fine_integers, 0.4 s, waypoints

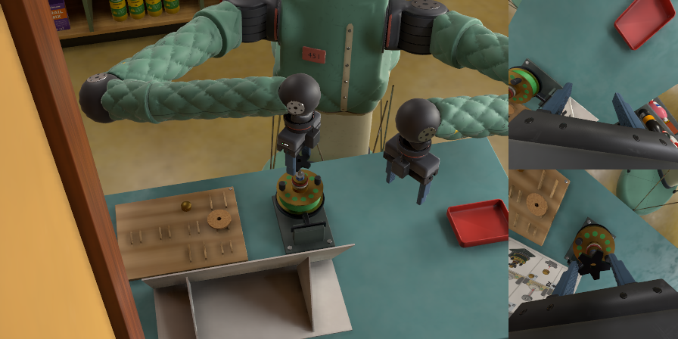R 623 -30 184, 0 0 -100, -91 41 0, 56. L 689 214 203, 0 0 -100, 62 79 0, 75. Camera 1808 104 1514, -65 -13 -75, -16 99 -4
62304,-2956,18394,16992,-26402,50,5587,68919,21392,20268,-10245,-29685,56,7517

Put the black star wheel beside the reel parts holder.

62943,-18225,18565,11366,-29283,-37,4589,68910,21301,20294,-10228,-29693,34,7517
